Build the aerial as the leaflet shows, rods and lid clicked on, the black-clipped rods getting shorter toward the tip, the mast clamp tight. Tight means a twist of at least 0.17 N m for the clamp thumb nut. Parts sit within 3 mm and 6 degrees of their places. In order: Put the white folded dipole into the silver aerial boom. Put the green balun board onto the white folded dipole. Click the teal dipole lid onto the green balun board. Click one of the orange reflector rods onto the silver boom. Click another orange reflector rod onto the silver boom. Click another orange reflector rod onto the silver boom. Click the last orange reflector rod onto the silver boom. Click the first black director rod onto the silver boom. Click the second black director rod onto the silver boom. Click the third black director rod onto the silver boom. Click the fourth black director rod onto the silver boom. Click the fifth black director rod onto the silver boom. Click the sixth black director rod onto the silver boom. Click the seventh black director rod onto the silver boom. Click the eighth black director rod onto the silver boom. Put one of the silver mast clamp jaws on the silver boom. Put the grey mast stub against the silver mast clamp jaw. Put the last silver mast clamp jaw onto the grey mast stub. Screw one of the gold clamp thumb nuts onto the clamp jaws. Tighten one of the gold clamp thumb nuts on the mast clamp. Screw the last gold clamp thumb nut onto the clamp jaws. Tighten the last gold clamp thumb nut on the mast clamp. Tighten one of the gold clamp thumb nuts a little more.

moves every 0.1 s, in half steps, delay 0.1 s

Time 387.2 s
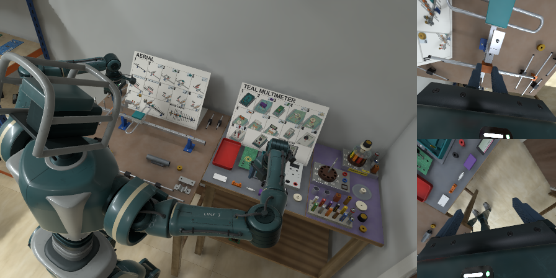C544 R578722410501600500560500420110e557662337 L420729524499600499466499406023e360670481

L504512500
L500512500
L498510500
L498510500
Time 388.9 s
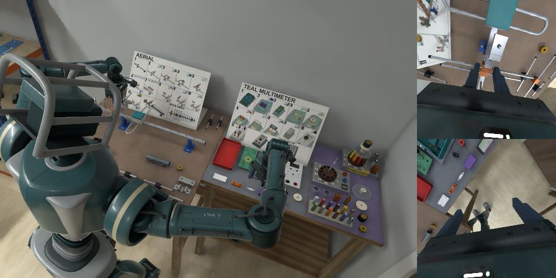C544 R578722410501600500560500420110e557662337 L421733524499600499466499406032e360671481

L498500500
L498488500
L498476500500496502500
L491474493500484502500
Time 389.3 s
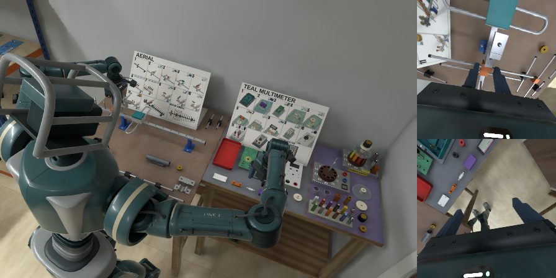C544 R578722410501600500560500420110e557662337 L421732524499600499466499406032e360671481

L482482486500474504504
L470492479501466506500
L463498472501464506500
L460504466501464506500
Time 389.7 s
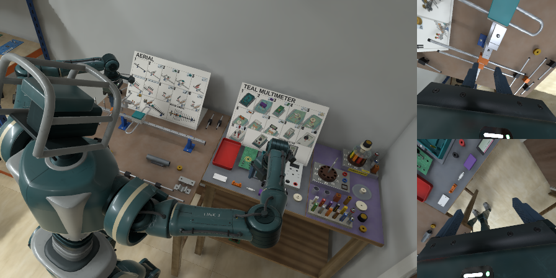C544 R578722410501600500560500420110e557662337 L417728521496600499483499401036e357670480

L458510462501462506500
L457516458499462506500e460498480
L459520454499464506500
L461522452499464506500
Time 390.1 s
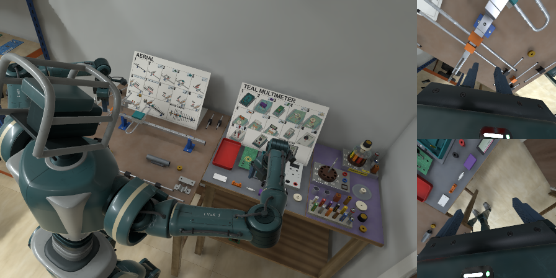C544 R578722410501600500560500420110e557662337 L408730512492600498512499401036e348670476

L463524450497464506500
L466526447497462506500
L468530445497462506500
L468530445496464504500
